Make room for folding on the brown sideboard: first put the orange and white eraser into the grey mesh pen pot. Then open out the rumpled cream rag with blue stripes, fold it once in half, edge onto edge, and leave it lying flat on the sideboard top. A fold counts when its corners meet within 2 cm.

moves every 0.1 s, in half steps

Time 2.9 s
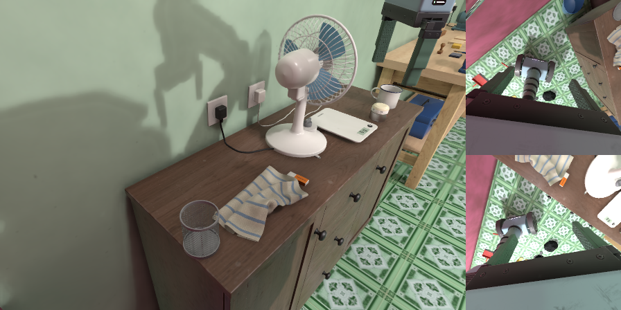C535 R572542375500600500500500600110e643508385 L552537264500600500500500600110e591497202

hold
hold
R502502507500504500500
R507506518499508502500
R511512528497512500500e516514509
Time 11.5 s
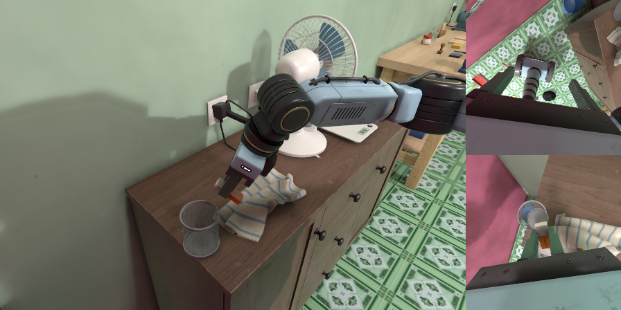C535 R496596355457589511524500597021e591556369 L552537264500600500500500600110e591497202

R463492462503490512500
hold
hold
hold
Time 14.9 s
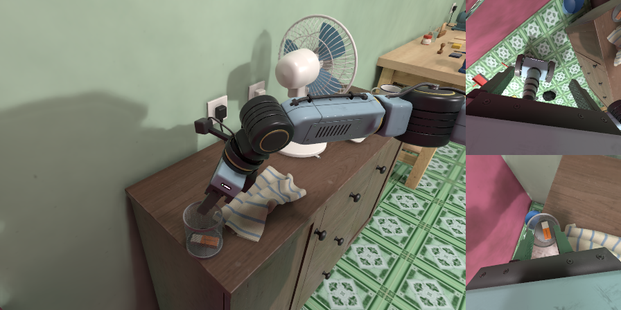C535 R488603353453588511523501597040e587559364 L552537264500600500500500600110e591497202

R593484523496522485500
R601504526492528481514
R596524535490532477500
R590540543490536477509
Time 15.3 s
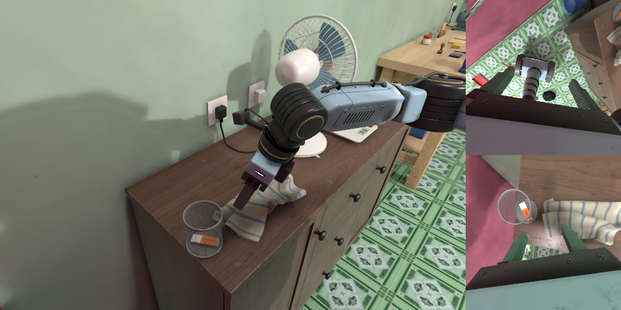C535 R511603360469594514545501589075e597558375 L552537264500600500500500600110e591497202

R583552550487540478500
R573558553485540476505
R561552546487534480500e526504519
R545540534490526487500
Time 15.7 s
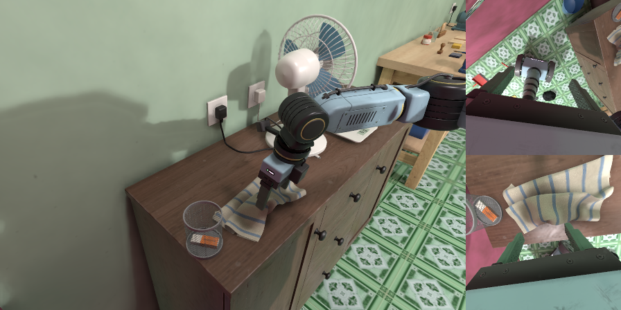C535 R526614370487599511568500574082e605560381 L552537264500600500500500600110e591497202

R526520519493514492500
R508508506
hold
hold
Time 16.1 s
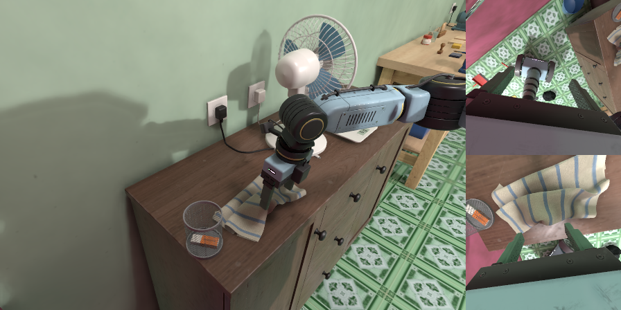C535 R528616372490599509570500571082e606560382 L552537264500600500500500600110e591497202

R490526513495500496500
R482554524493500492503
R484568521493500492500
R492566511
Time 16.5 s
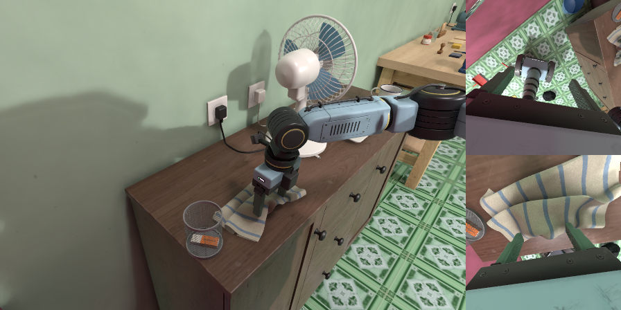C535 R525627376495600505571500571085e602564379 L552537264500600500500500600110e591497202

R496550505498500499500
R499532502500500500497
R500522500
R500516500
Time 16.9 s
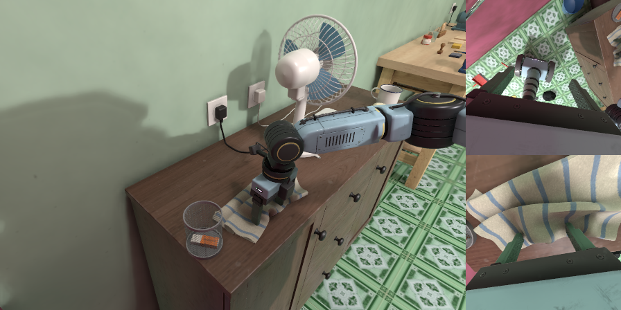C535 R525634376495600505571500571085e601568377 L552537264500600500500500600110e591497202

R500512500500500500509
hold
hold
R500510500499500502490
hold
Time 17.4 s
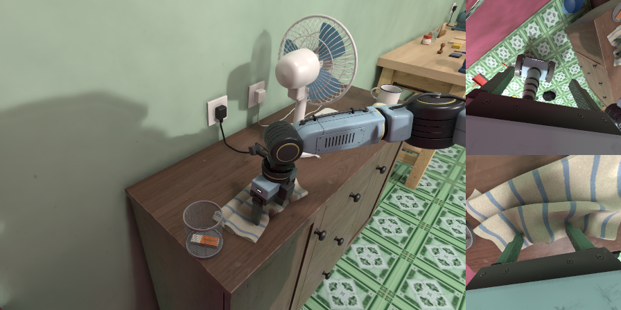C535 R525634376495600505571499571080e601568376 L552537264500600500500500600110e591497202

R500512500499500502505
R500510500499500502509
hold
R502512501
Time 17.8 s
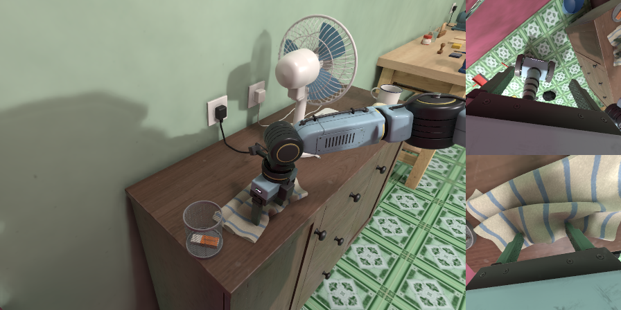C535 R524634376495600506571500571084e601568376 L552537264500600500500500600110e591497202

hold
R502512501497500500506
R507510510497482500500
R514510525498454499506
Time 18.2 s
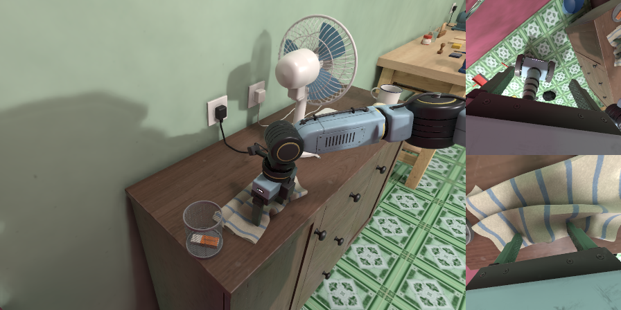C535 R525634377495600505563500577095e601568377 L552537263500600500500500600110e591497202

R519508537498436499500
R520508540497432498504
R518508539497432498500
R517506533497430498503
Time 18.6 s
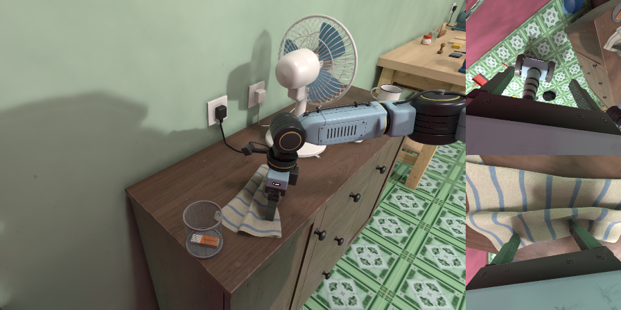C535 R529634384496600501518500598102e604567379 L552537264500600500500500600110e591497202

R517506530500430497500e508492509
R515506526500430497500
R513506520500432497500
R512504517500432497500
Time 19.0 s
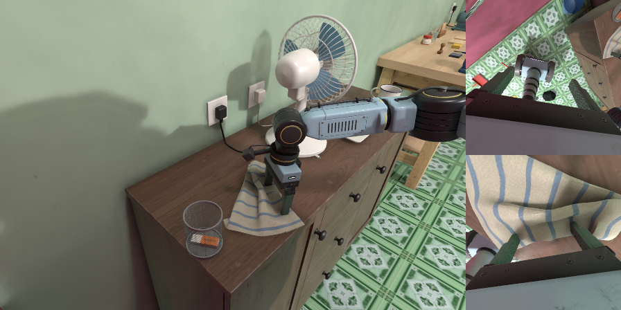C535 R531634389497600500474500597102e606566381 L552537264500600500500500600110e591497202

R512504514501430496500
R510504513501430496500
R510504510501430496500
R510506507502430497500
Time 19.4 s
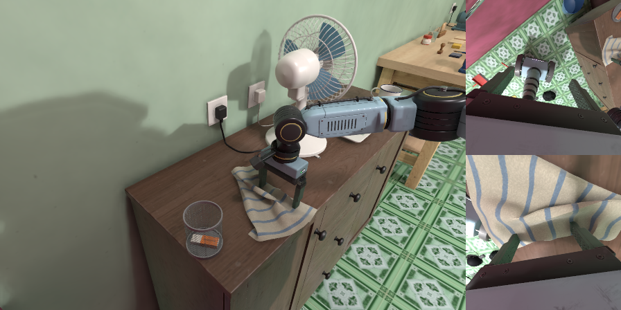C535 R533634392500600500430500571102e606566381 L552537264500600500500500600110e591497202

R511506506502430497500
R510504503502430497500
R512504501504430498500e508492509
R510504500504430498500
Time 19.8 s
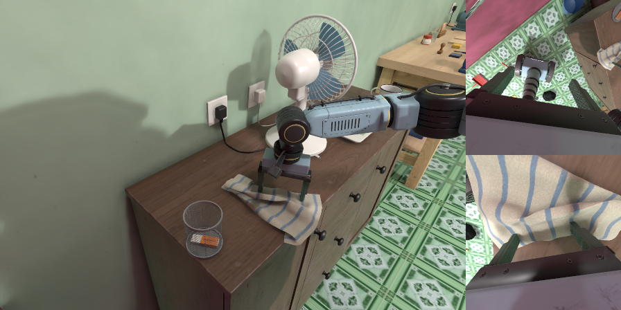C535 R536634392500600503402500521102e608565382 L552537264500600500500500600110e591497202

R511504498504430498500
R511504496506430499500
R510504493506432499500
R510504493504432501500
